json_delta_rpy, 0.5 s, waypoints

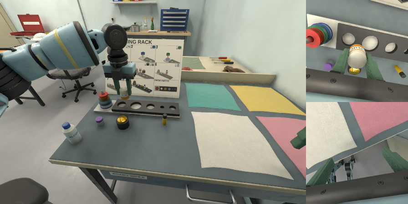R 505 -304 925, 0 0 -100, 0 -100 0, 110. L 585 287 904, 0 0 -100, 22 -98 0, 37. Base. Head 20 38. Camera 240 30 1168, 74 27 -61, 34 -94 0

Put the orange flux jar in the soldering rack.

{"right": {"position": {"x": 0.1, "y": -0.2, "z": -0.1}}, "left": {"position": {"x": 1.3, "y": 31.5, "z": -24.7}, "rotation": {"roll": -0.1, "pitch": 0.0, "yaw": 0.2}, "grip": 0.28}, "head": {"pan": 0.0, "tilt": 0.1}}
